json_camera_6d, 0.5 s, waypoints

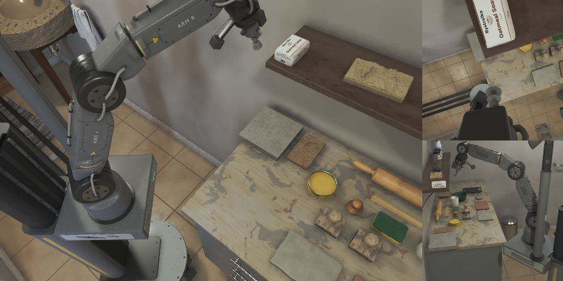R 121 -245 763, 38 39 84, 69 48 -54, 40. Base. Camera 1013, -6 -57 -82
{"arm": {"position": [0.121, -0.245, 0.763], "rotation": [0.611, -0.787, 0.086, 0.695, 0.480, -0.535], "gripper": 0.040}, "base": [0.000, 0.000, 0.000]}

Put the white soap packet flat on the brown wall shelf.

{"arm": {"position": [0.120, -0.244, 0.763], "rotation": [0.612, -0.785, 0.091, 0.696, 0.481, -0.534], "gripper": 0.040}, "base": [0.000, 0.000, 0.000]}
